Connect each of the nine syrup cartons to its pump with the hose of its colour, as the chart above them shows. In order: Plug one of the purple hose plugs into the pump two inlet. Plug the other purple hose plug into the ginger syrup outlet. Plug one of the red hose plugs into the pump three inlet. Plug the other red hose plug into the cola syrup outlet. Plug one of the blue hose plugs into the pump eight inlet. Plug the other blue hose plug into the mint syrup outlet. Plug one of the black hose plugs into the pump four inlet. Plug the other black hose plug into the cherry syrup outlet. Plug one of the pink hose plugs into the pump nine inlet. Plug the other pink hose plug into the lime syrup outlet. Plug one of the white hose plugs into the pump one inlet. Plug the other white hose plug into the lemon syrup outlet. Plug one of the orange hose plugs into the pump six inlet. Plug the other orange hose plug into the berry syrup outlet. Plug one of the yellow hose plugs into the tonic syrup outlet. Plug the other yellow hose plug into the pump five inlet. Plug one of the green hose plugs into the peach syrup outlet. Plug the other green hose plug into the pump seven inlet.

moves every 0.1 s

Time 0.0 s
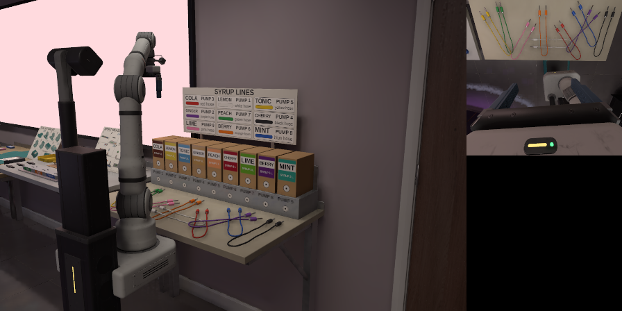C511 R408518672500600499584499446110e410507593

hold
R500502500
R500508500e500508500
R500516500e500517500
R500523500e500523500
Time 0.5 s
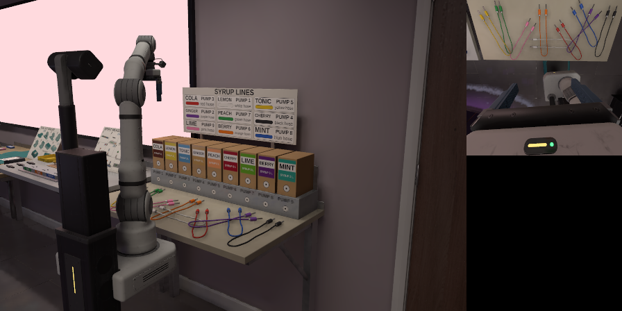C511 R408523672500600499584499446110e410510593

R500527500e500523497
R500527499e500522497
R500523500e500522499
R500521500e500522500
R500521501e500522500
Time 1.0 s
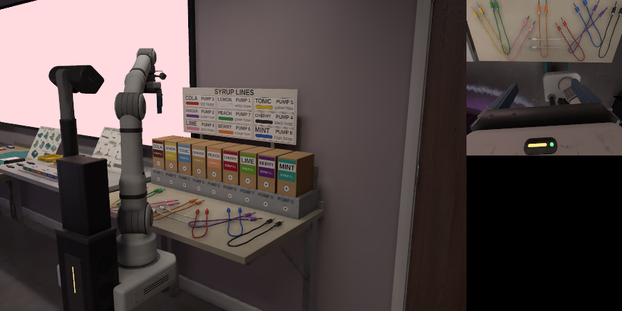C511 R408536672500600499584499446110e410521592

R500521500e500521500
R500520500e500521501
R500519500e500522501
R500514500e500522504
R500507500e500513504
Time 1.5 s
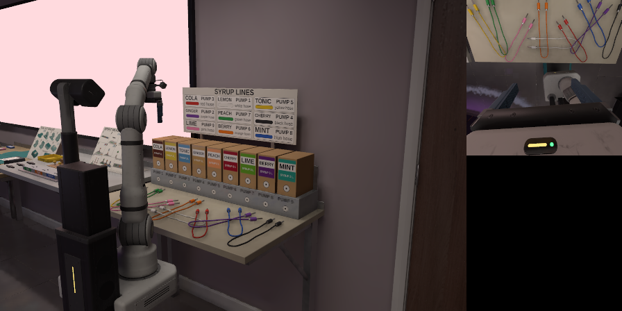C511 R408545672500600500584500446110e410532593

hold
hold
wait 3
B500500503
B500500509
B500500518
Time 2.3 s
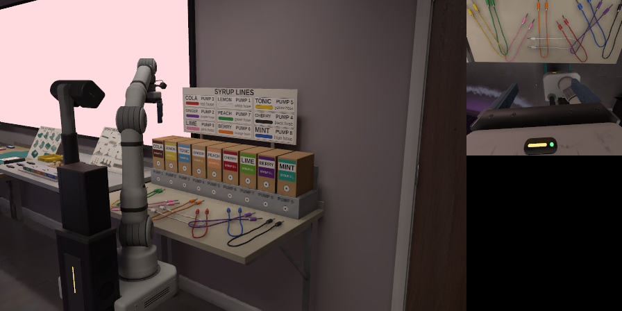C511 R408545672500600499584499446110e410533593

B500500529
R499500500 B500500540
B500500550
B501500559
B501501568
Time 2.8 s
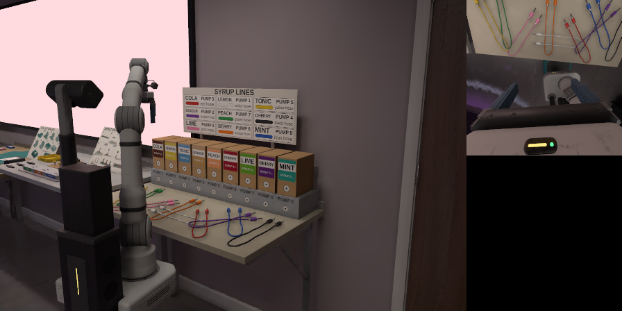C511 R399545672500600500589500455110e408533594

R499501500 B501500576
B500501585
B501501594
R499500501 B502502602
B501501608
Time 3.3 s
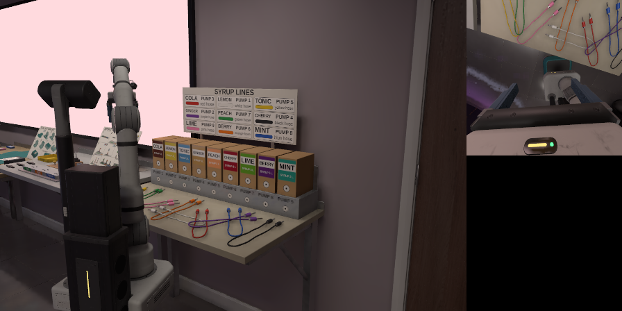C511 R378545669500600499597499474110e404533594

B501502615
R499500500500499500500 B501503620
B501503624
B500502627
B501504628
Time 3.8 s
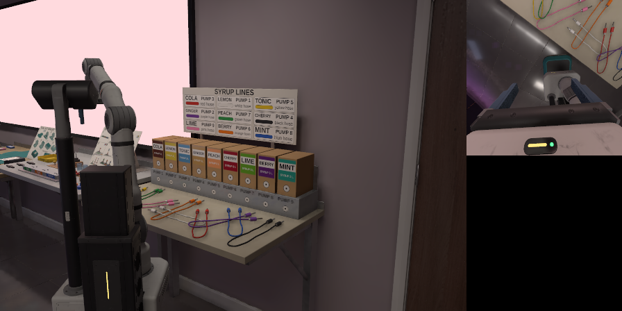C511 R353545659500600500600500504110e399534594

B500505627
B498503625
B499505622
B502510616
B499504608
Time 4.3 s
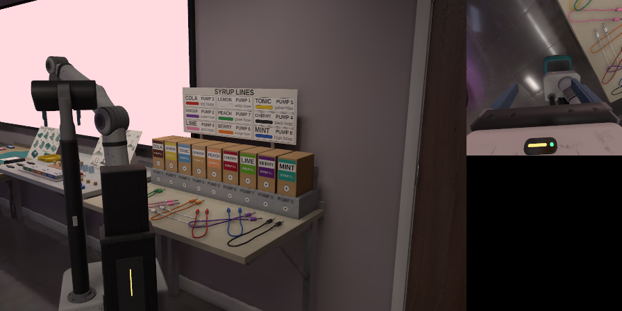C511 R325546639501600500593499537110e392533593

B498504606
B501509598
B500506590
B499503585
R506497499 B501507582
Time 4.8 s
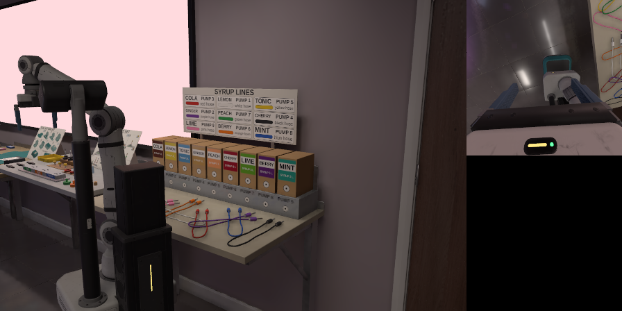C511 R315544614500600500579500562110e388533589

B499505573
B497503567
B499506561
B498505554
R501500501500501500500 B497504547
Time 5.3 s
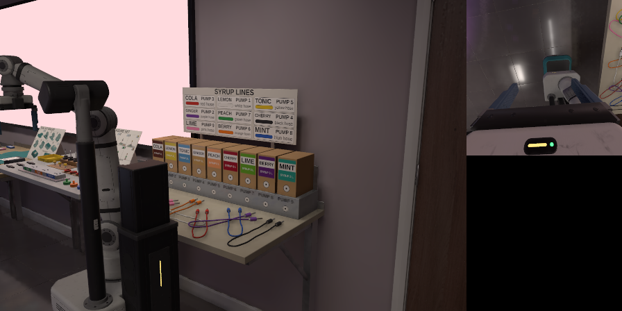C511 R306546598501600500566499575110e385534587

B498506539
B498506530
R500501501 B498505522
R503499501 B502506514
B510506509
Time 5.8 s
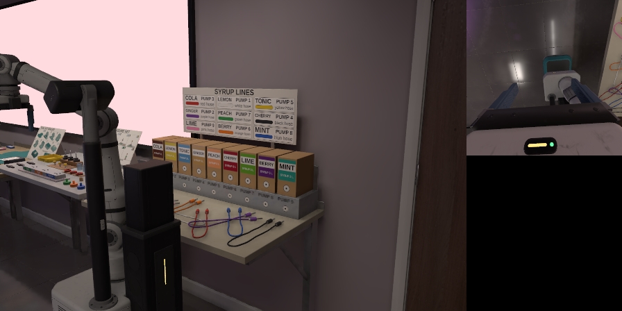C511 R306545591500600500561500579110e384533586

B520505504
B531505497
B540504491
B546503487
B550502487
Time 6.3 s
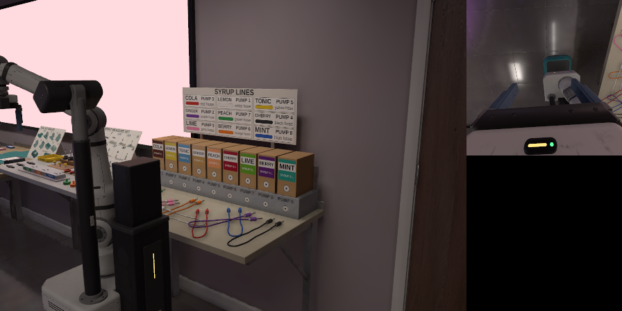C511 R291545599500600500559499581110e370533595

B552502487
B551501487
B547501487
B541500487
B533500486
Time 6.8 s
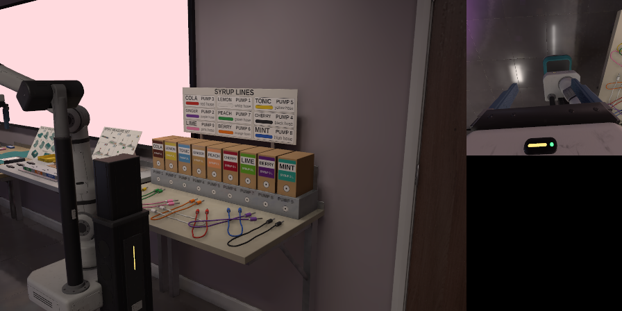C511 R271545613501600500559499581110e351533609

B523500487
B511500486
B503500485
B500499482
B500499477
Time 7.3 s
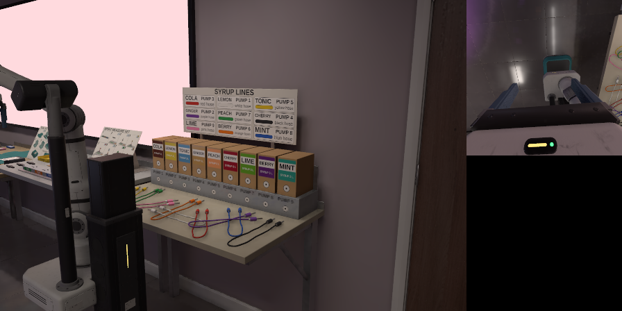C511 R267545619500600500561499579110e346533613

R499501502 B499499468
B499499459
B500499449
B500499439
B499499427
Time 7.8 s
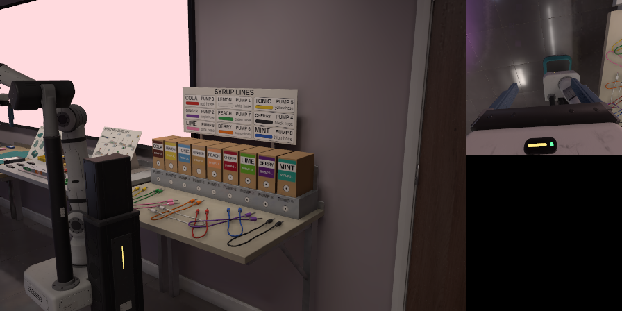C511 R268545629501600500568499573110e347533615

R501499500 B499499419
B500498410
B500499401
R500500500 B500498393
B500498386
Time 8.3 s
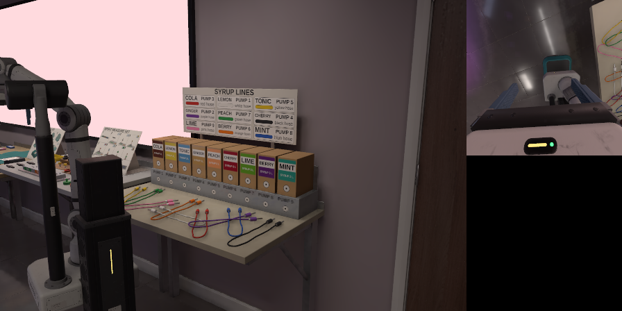C511 R276545648501600500582499557110e349533618

R500500500500501500500 B500498380
B500498377
B499499373
R500500498 B500497371
B500497371
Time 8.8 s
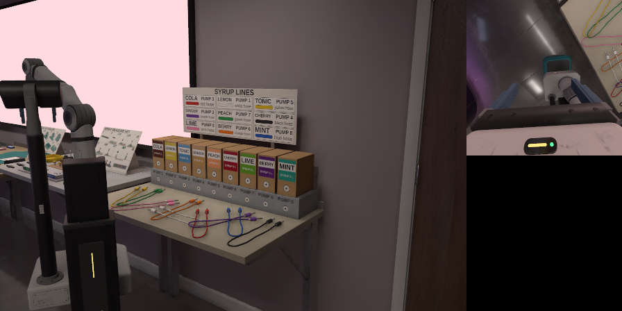C511 R293545673501600500596499529110e354533622

B497499373
B501494380
B502494384
B499498388
B502492398
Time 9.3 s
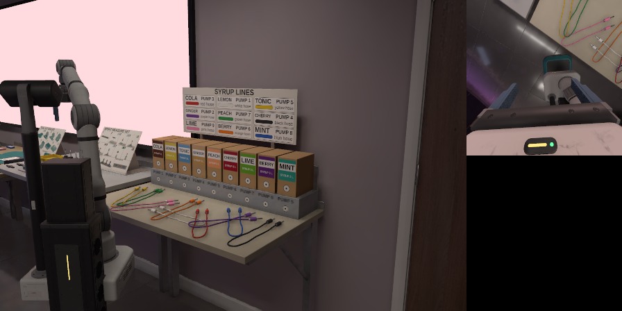C511 R317545690501600500600499495110e360533623

B501493405
B498495407
B499491416
B498491422
B496493424
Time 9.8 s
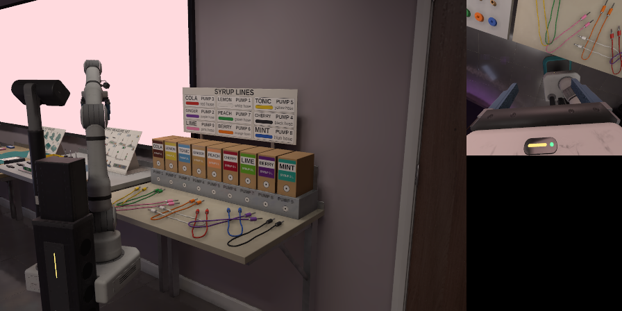C511 R342545702500600499596500471110e364533625

B497490432
R505500502 B496490440
R497500500500499500500 B495491448
B496489457
B496489467
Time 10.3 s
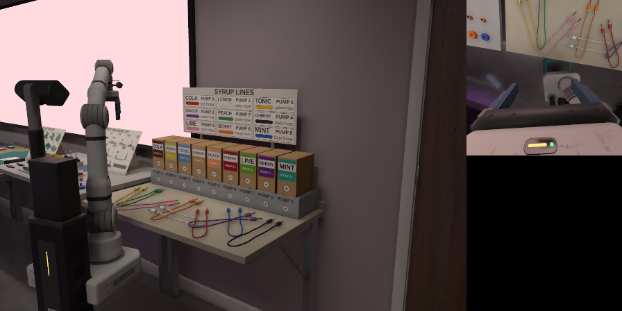C511 R355545704500600500591500459110e367533625

B497489476
R498500499
hold
R498500499
hold
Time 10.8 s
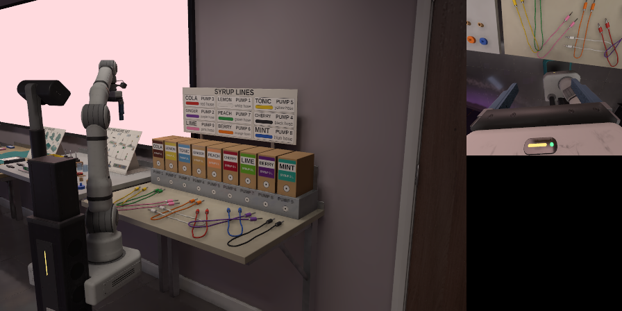C511 R357545704500600500590499456110e367533625

hold
hold
hold
hold
R507504498500500500460 B500500500
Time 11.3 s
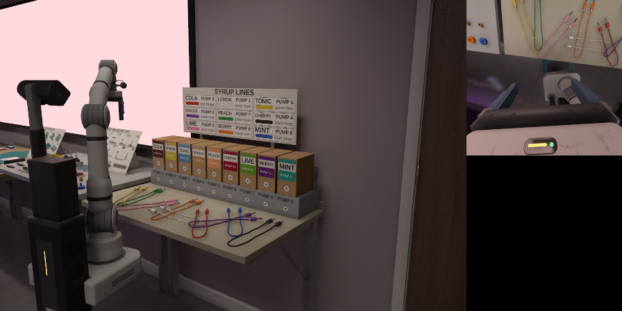C511 R357545704500600500590500456110e367533625

R516510496501501500460
R533519493502503499460
R545526488503505498460
R556531486504508497460
R561535486505510497460
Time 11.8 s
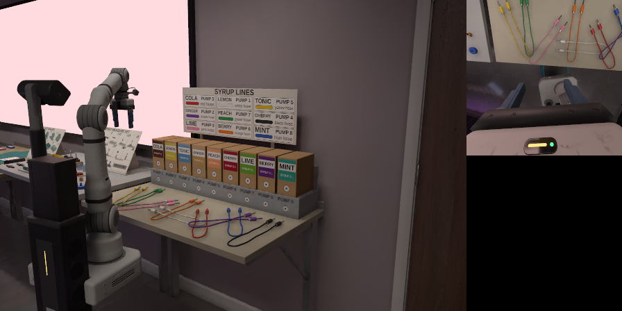C511 R375556699502600503586500450075e368534613

R563536484506511496460
R564536484506511495461
R565535484505511495500
R565536485505511495500
R565536484505511494500
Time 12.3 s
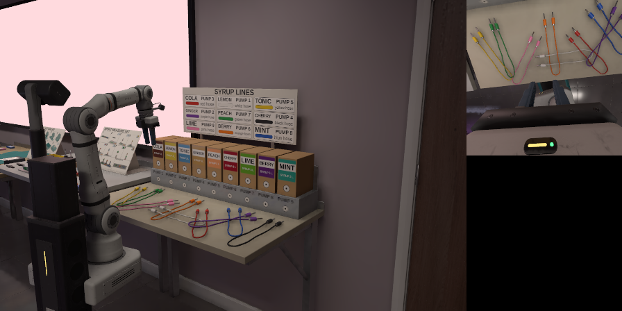C511 R407575691509599512575501434030e360535604

R565536483505511494500
R566535484504511494500
R566536484504511494500
R566536484504511493500
R565536483504511493500
